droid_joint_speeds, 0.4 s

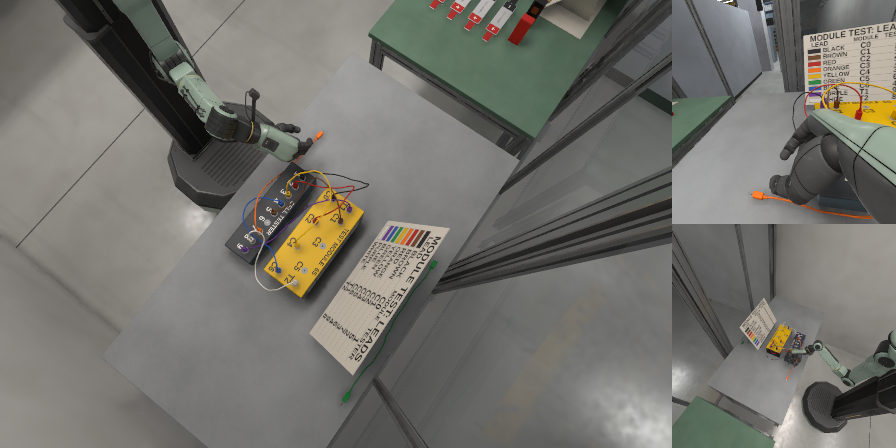R joints 13 -3 120 38 -82 13, 533 81 148, 0 66 -75, 100 -7 -6, 16, tips 19 31 148, 20 80 150, 8 53 90, -14 49 80. Torso joints 741. Base. Camera 947 -266 1289, -14 17 -98, 77 64 0

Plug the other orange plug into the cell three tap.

[-0.27, -0.34, -0.33, 0.04, 0.93, 0.03, 0.86, 0.000, 0.000, 0.000, 0.000, 0.000, 0.000, 0.000, 0.000, 0.000, 0.000, 0.000, 0.000, 0.000, 0.000, 0.000, 0.000]
